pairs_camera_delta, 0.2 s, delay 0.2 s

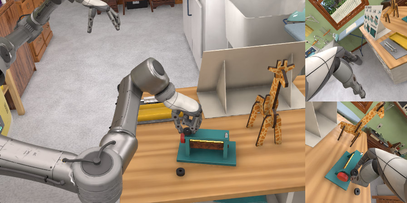R 110 89 1020, 6 83 55, 99 4 -17, 12, tips 15 31 134, 16 69 135, 7 49 67, -11 46 60. L -214 -316 1402, 8 83 55, -98 16 -10, 104, tips 9 10 133, 25 -112 135, 6 -113 135, -11 -113 131. Camera 758, -8 -83 -55

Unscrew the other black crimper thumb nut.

R: position x=+1 y=+0 z=+0 rotation rx=-1.6 ry=-30.6 rz=-20.8 grip=-12 thumb thumb_x=+1 thumb_y=+10 thumb_z=-3 index index_x=+2 index_y=-11 index_z=-3 middle middle_x=+0 middle_y=+0 middle_z=+0 ring ring_x=+0 ring_y=-1 ring_z=+0 | L: position x=+0 y=+0 z=+1
